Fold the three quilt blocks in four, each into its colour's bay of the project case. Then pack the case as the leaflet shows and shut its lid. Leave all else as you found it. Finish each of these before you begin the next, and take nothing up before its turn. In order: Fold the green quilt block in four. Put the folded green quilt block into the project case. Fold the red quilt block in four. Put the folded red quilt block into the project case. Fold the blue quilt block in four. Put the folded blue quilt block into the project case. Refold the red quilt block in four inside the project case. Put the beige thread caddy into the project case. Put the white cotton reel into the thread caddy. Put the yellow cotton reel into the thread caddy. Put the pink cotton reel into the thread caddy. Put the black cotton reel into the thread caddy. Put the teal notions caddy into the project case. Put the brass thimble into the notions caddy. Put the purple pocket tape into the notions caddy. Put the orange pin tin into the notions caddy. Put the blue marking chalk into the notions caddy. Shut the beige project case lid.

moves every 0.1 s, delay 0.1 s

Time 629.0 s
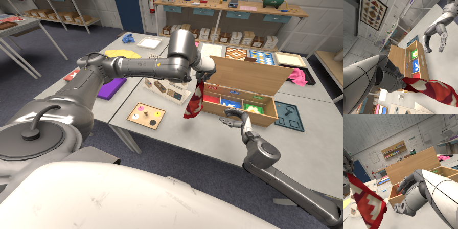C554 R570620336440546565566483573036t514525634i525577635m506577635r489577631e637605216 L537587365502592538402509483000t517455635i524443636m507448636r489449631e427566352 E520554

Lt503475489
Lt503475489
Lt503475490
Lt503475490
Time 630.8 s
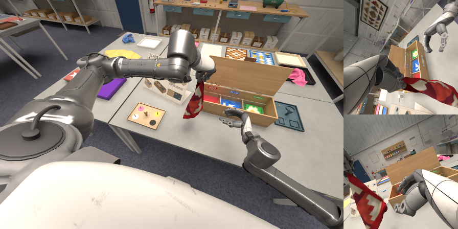C554 R570620336440546565566483573036t514525634i525577635m506577635r489577631e637605216 L537587365503592539402510482000t517455635i524443636m507448636r489449631e426566352 E520554

L497499499507495486500t503475489
L496499499507495484500t503475489
L497499499507495484500t503475489
L497500499508495484500t503475489
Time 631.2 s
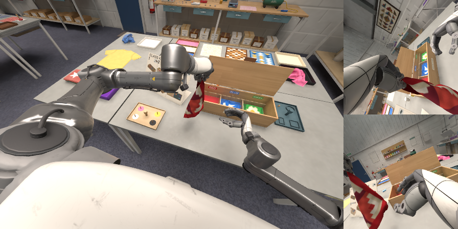C554 R570620336440546565566483573036t514525634i525577635m506577635r489577631e637605216 L537586365517587547407530478000t517455635i524443636m507448636r489449631e422578348 E520554

L497500499508495484500t503475489
L498500499508495484500t503475489
L498500499508494484500t503475489
L498500499508494484500t503475489
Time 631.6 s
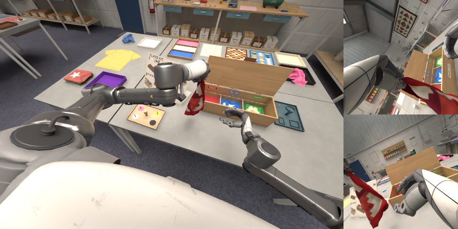C554 R570620336440546565566483573036t514525634i525577635m506577635r489577631e637605216 L537586365532575557419553476000t517455635i524443636m507448635r489449631e419594339 E520554

L498500499508494484500t503475489
L498500499508494483500t503475489
L498501499508495483500t503475489e508542461
L498501499508495484500t503475489
